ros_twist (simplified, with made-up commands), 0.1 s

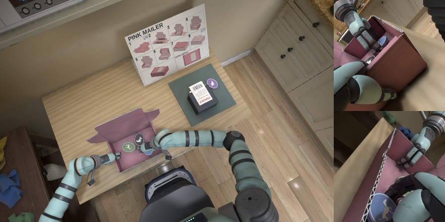R 386 -5 891, 0 0 -100, 30 95 0, 48, tips 13 8 104, 18 68 105, 3 69 105. L 418 170 887, 0 -2 -100, -2 100 -2, 5, tips 13 -46 102, 18 -63 105, 4 -65 105. Base. Camera 262 -54 1940, 24 -12 -96, -45 -89 0

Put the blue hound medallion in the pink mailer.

right_twist: {linear: {x: 0.007, y: -0.005, z: -0.020}, angular: {x: 0.00, y: 0.00, z: 0.00}}
right_gripper: {position: 0.033}
right_thumb: {thumb_x: 0.000, thumb_y: 0.000, thumb_z: 0.000}
right_index: {index_x: 0.000, index_y: 0.000, index_z: 0.000}
right_middle: {middle_x: 0.000, middle_y: 0.000, middle_z: 0.000}
left_twist: {linear: {x: 0.000, y: 0.000, z: 0.000}, angular: {x: 0.00, y: 0.00, z: 0.00}}
left_gripper: {position: 0.000}
left_thumb: {thumb_x: 0.000, thumb_y: 0.000, thumb_z: 0.000}
left_index: {index_x: 0.000, index_y: 0.000, index_z: 0.000}
left_middle: {middle_x: 0.000, middle_y: 0.000, middle_z: 0.000}
cmd_vel: {linear: {x: 0.000, y: 0.000}, angular: {z: 0.00}}
